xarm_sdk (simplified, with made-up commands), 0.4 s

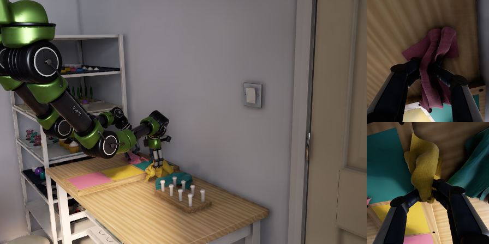R 648 52 835, 7 0 -100, -14 -99 -1, 0, tips 0 -5 145, 12 6 146, -12 5 147. L 683 357 799, 0 0 -100, 88 -47 0, 0, tips 0 8 144, 12 -6 146, -12 -5 146. Base. Camera -204 -1303 1383, 59 78 -21, 80 -60 -3
right.set_servo_cartesian([647.7, 51.7, 835.2, -179.5, -4.0, -8.2])
right.set_gripper_position(0)
right.move_thumb(0.0, -5.2, 144.8)
right.move_index(11.5, 6.1, 146.3)
right.move_middle(-11.5, 4.7, 146.8)
left.set_servo_cartesian([683.1, 357.1, 799.0, 179.8, 0.1, 61.8])
left.set_gripper_position(0)
left.move_thumb(0.0, 8.0, 144.0)
left.move_index(11.5, -5.6, 146.1)
left.move_middle(-11.5, -5.4, 146.3)
base.move(0.0, 0.0, 0.0)

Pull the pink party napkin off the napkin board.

right.set_servo_cartesian([649.8, 47.6, 824.5, -179.5, -4.0, -8.2])
right.move_thumb(0.0, 25.7, 122.7)
right.move_index(11.5, -19.0, 131.1)
right.move_middle(-11.5, -20.4, 131.4)
left.set_servo_cartesian([682.3, 370.5, 797.7, 179.9, 0.0, 61.9])
left.move_thumb(0.0, -22.7, 123.6)
left.move_index(11.5, 19.0, 131.4)
left.move_middle(-11.5, 19.8, 131.5)
base.move(0.0, -0.1, 0.0)
